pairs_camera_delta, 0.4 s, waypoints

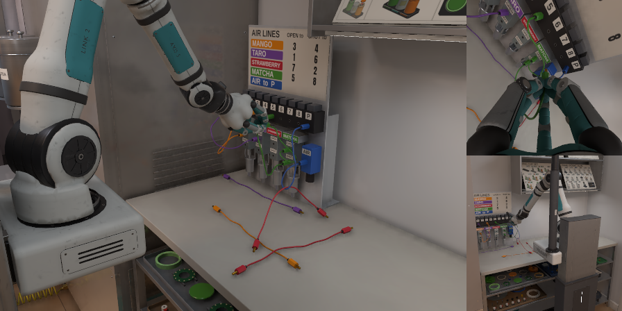R 77 -91 1192, 66 28 70, 67 20 -71, 5, tips 0 -12 148, 10 -4 147, 5 7 146, -6 8 147, -8 -4 147. Base. Camera 594, 0 -95 -32

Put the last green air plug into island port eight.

position x=+44 y=+4 z=+34 rotation rx=+17.8 ry=+13.2 rz=+7.2 grip=-5 thumb thumb_x=+0 thumb_y=+4 thumb_z=-2 index index_x=-6 index_y=+3 index_z=-3 middle middle_x=-3 middle_y=-4 middle_z=-2 ring ring_x=+6 ring_y=-10 ring_z=-6 little little_x=+9 little_y=+4 little_z=-6 | base forward=+0 left=+0 turn_left=+0.0
